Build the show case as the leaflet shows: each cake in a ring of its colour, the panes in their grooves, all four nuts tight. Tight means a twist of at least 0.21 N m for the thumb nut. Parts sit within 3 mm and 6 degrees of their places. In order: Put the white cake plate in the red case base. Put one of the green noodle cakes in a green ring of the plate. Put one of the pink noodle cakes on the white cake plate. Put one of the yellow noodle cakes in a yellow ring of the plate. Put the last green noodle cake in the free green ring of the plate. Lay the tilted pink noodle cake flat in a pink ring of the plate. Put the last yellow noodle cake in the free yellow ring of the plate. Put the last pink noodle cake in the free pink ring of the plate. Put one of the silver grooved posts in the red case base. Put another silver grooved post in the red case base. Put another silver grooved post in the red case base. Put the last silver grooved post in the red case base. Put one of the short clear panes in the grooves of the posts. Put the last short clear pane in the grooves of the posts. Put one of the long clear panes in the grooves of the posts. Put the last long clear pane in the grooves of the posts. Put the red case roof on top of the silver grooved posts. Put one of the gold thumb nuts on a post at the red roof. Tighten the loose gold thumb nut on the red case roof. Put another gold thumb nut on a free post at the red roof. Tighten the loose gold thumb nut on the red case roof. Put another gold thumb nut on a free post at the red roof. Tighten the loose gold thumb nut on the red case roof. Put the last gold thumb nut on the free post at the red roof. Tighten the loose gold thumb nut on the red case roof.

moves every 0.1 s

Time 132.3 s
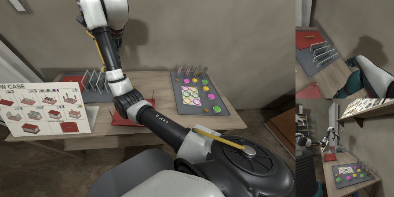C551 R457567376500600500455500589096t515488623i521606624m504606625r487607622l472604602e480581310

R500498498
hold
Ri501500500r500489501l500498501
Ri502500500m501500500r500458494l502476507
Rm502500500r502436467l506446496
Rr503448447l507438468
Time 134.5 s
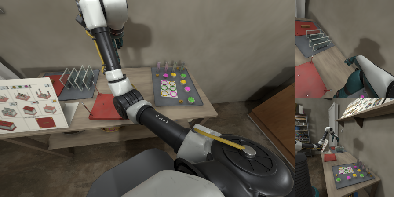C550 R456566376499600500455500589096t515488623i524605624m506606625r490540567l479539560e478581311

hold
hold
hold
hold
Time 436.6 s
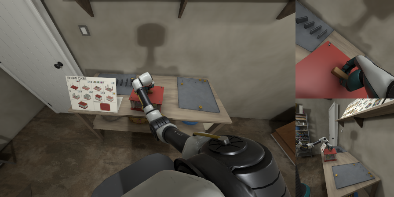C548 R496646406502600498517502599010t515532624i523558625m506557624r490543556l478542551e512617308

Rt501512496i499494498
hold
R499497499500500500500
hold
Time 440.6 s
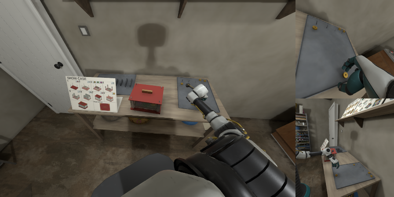C548 R601663392500600500576500565042t515518624i524575625m507575625r490540566l479539559e585608294

R542518493500507500500
R527515494500506500500
R512510497
R503504498501502499500
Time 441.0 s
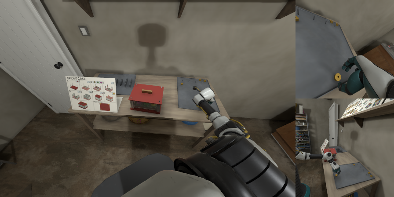C548 R616671390499600500582501558042t515518624i524575625m507575625r490540566l479539559e585607295

R499500499
hold
hold
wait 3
R498498500
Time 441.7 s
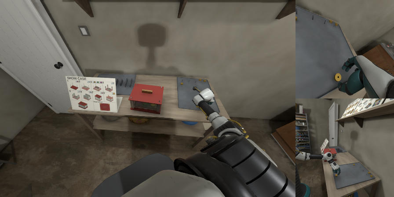C548 R616672390500600500582500557042t515518624i524575625m507575625r490540566l479539559e584608295

hold
hold
hold
R499508500t500503500i500498500m500499500
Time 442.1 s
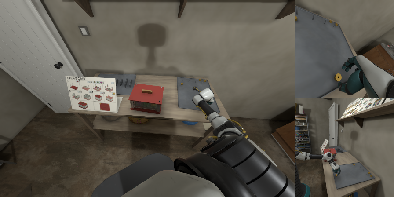C548 R616672390500600500582500557042t515518624i524575625m507575625r490540566l479539559e584608296

R499518501t501507499i500497499m500497499r500500498l500500498
R498522501t500502500i500499500m500499500r501500500l500500501
R498519501t500506499i500497500m500497500r500500499l500500499
R499511500t499500500i500500501m500500501r500500501l500500501
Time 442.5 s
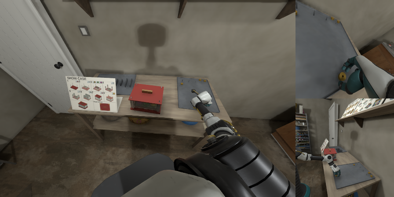C548 R616680391500600500582500557035t515523624i524573625m507573625r490540565l479539559e577612299

R499503499t500505500i500497500m500498500r500500499l500500499
Rt500497501i500501500m500500501r500500501l500500501
Rt500503501i500494500m500495500
Rt500503500i500495500m500495500
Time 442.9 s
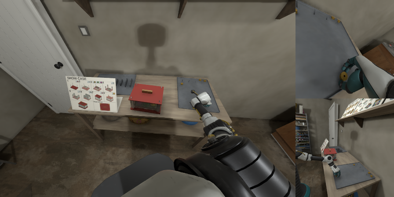C548 R616682391500600500582500557032t515525624i524571625m506572625r490540565l478539559e576612300

Rt500505500i500495500m500494500
Rt500506500i500494500m500495500
Rm500495500
Rt500500499i500494500m500499500
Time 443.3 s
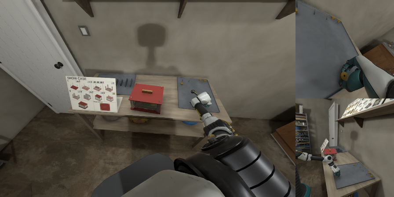C547 R616681391500600500582500557023t515527625i524564626m507566626r490540566l478539560e576612300

Rt500505498i500498499m500498499
Rt501510497i499497498m500496498r500500498l501500498
Rt500505499i500499499m500498499r500500499l500500499
Rt500500501i500500501m500500501r500500501l500500501
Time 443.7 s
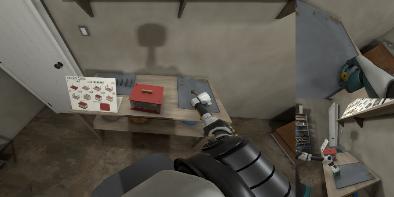C548 R616682391500600500582500557022t515528624i524563625m507565625r490540565l479539558e576612300

Rt500497501i500502501m500503501r500500501l500500501
Rt500495500i500504500m500505500l500500501
Rt500489500i500513500m500511500
Rt500488499i500512499m500512499
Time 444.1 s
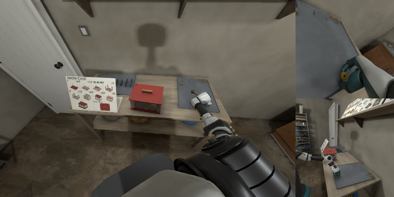C548 R616681391500600500582500557031t515523625i524568626m507570626r490540566l478539560e576612300

Rt500489499m500511499
Rt500495499
Rt500501500m499503500
Rt500504500i499500500
